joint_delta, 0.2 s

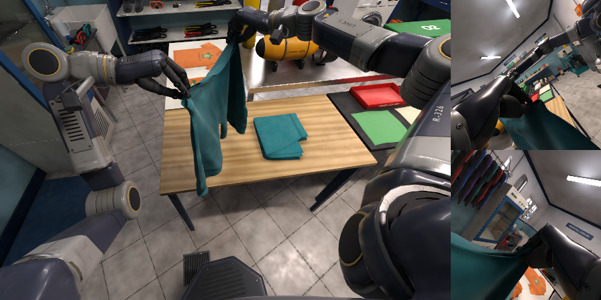R joints 41 103 -103 53 -3 37 105, 713 -187 1336, 45 46 -77, 53 55 64, 0, tips 14 41 125, 22 52 126, 4 51 126, -13 47 122, -27 49 109. L joints -2 54 5 86 80 -103 -41, 467 -13 1338, 0 -64 -77, 0 77 -64, 0, tips 14 -40 125, 22 -52 126, 3 -50 126, -12 -47 122, -28 -49 109. Torso joints 749. Base. Camera 92 -32 1603, 59 -12 -80, -22 -98 -1

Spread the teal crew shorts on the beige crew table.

Rt505533483i497479490m501489494r500500500l500500500 Lt505465483i497520490m502509495r500499500l500499500 B500500500
